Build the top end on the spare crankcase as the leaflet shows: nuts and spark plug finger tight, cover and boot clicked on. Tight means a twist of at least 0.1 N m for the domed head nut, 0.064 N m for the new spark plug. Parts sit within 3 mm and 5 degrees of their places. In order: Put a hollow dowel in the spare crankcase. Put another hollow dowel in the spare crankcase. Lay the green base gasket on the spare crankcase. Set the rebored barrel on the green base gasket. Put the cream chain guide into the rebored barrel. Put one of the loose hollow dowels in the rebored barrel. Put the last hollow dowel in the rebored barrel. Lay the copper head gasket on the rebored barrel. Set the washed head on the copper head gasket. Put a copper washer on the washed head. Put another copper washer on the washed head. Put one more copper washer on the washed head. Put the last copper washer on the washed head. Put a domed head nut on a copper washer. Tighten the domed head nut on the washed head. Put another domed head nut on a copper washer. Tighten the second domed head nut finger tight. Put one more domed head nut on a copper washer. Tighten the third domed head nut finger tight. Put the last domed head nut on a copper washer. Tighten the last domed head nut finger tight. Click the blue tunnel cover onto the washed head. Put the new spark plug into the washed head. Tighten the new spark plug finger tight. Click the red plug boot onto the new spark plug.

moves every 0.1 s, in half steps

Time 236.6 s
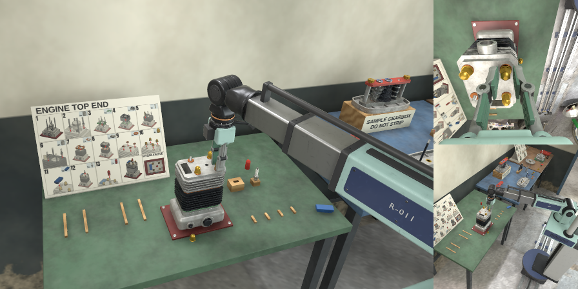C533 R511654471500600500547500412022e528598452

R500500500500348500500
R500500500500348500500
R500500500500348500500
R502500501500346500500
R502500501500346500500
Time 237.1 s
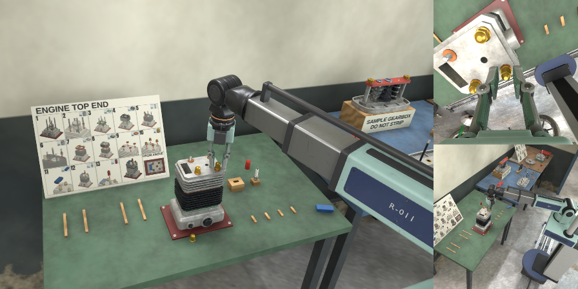C533 R511654471500600500599500489022e527598452

R502500501500348500500
R500500500500348500500
R500500500500348500500
R500500500500348500500
R500500500500348500500
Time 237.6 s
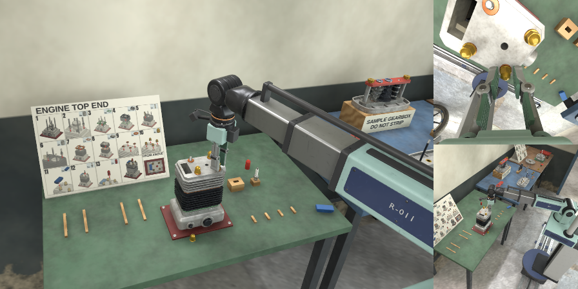C533 R511654471500600500546500589022e528598452

R500500500500348500500
R500500500500346500500
R500500500500346500500
R499500502500348500500
R499500502500348500500
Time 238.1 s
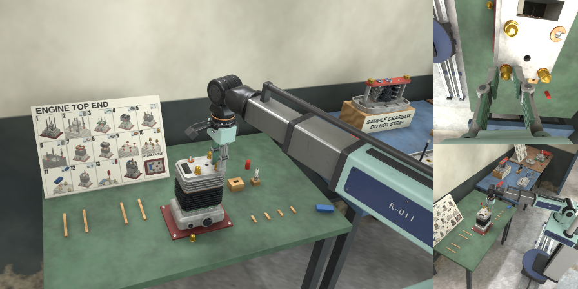C533 R511654471500600500442500581022e527598452

R499500502500348500500
R500500500500374500485
R500500500500420500500
hold
hold
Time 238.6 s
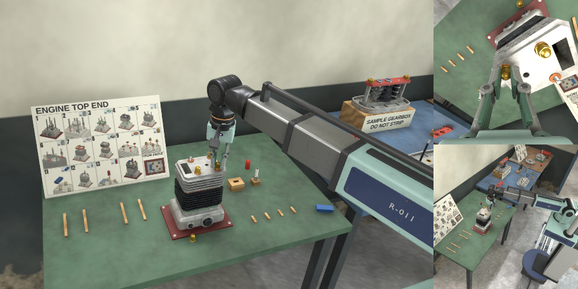C533 R511654471500600500402500518014e527598452

hold
hold
R500500500500548500500
R500500500500596500500
R500500500500634500500
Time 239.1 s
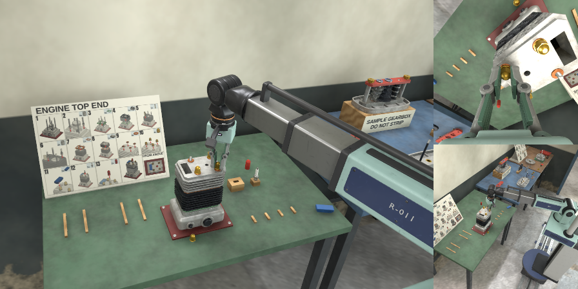C533 R511654471500600500404500528014e527598452

R500500500500648500500
R500500500500652500500
R500500500500652500500
R500500500502652501500
R500500500502652501500
